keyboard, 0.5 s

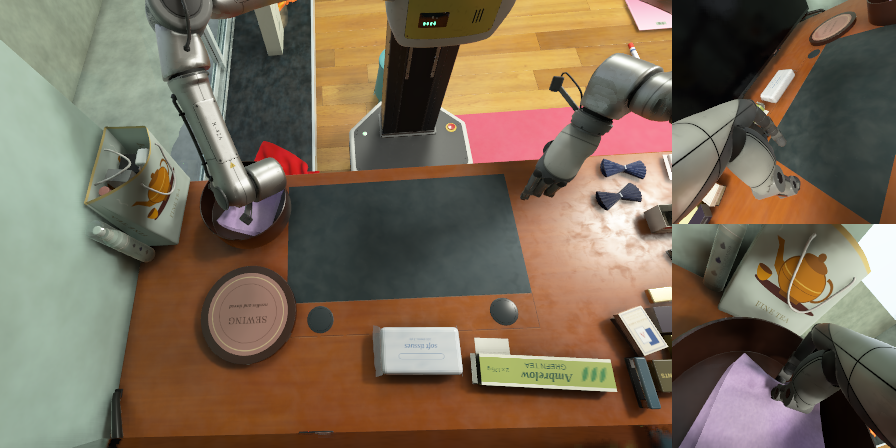R -332 824 395, -16 98 8, -91 -17 39, 0, tips 16 35 134, 19 52 135, 7 48 68, -11 47 60. L 374 702 354, 0 100 0, 55 0 84, 32, tips 13 -18 134, 16 -83 136, 6 -47 80, -11 -43 72. Camera 856, -6 93 36, 100 7 0

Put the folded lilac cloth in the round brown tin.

R> a3 f2 j1
